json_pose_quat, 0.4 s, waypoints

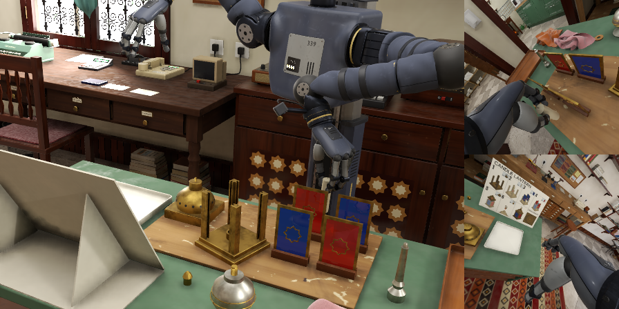R 474 -243 1155, 0 0 -100, 100 0 0, 96, tips 15 -12 123, 21 106 124, 4 106 125, -13 107 122, -28 104 102. L 393 301 926, 0 0 -100, -19 -98 0, 14, tips 15 -31 124, 24 -60 126, 6 -60 125, -10 -40 61, -21 -40 54. Base. Camera 1367 899 1433, -68 -63 -37, -69 72 4
{"right": {"position": [0.474, -0.243, 1.155], "rotation": [0.000, 0.707, 0.707, 0.001], "gripper": 0.096, "thumb": [0.015, -0.012, 0.123], "index": [0.021, 0.106, 0.124], "middle": [0.004, 0.106, 0.125], "ring": [-0.013, 0.107, 0.122], "little": [-0.028, 0.104, 0.102]}, "left": {"position": [0.393, 0.301, 0.926], "rotation": [0.002, 0.996, -0.093, 0.000], "gripper": 0.014, "thumb": [0.015, -0.031, 0.124], "index": [0.024, -0.060, 0.126], "middle": [0.006, -0.060, 0.125], "ring": [-0.010, -0.040, 0.061], "little": [-0.021, -0.040, 0.054]}, "base": [0.000, 0.000, 0.000]}

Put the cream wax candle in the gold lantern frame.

{"right": {"position": [0.473, -0.243, 1.155]}, "left": {"position": [0.410, 0.293, 1.016], "rotation": [0.002, 0.971, -0.238, 0.001], "gripper": 0.000, "thumb": [0.017, -0.046, 0.119], "index": [0.022, -0.051, 0.123], "middle": [0.006, -0.054, 0.122], "ring": [-0.010, -0.040, 0.058], "little": [-0.021, -0.041, 0.051]}}
